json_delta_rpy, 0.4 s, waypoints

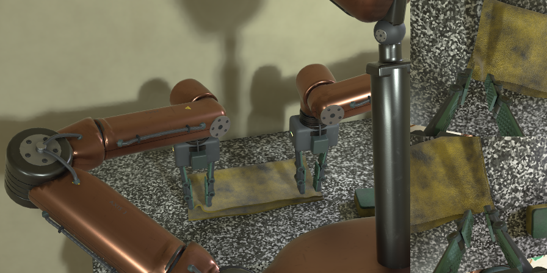R 601 -46 53, 6 -1 -100, -2 -100 1, 25. L 613 212 53, 6 0 -100, -2 -100 0, 28. Camera -415 348 929, 82 -13 -56, -19 -98 -5

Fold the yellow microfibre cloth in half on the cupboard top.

{"right": {"position": {"x": -0.7, "y": -9.6, "z": 9.0}, "rotation": {"roll": 0.1, "pitch": 0.0, "yaw": 0.0}, "grip": 0.41}, "left": {"position": {"x": 0.7, "y": 9.8, "z": 9.3}, "grip": 0.40}}
